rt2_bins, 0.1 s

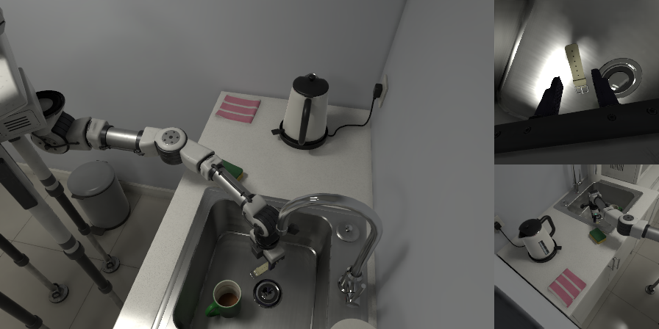R 632 -572 794, 2 -1 -100, 3 -100 1, 44. Camera 329 -945 1773, 36 57 -74, 84 -54 0

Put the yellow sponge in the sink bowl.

0 129 131 147 128 128 128 153
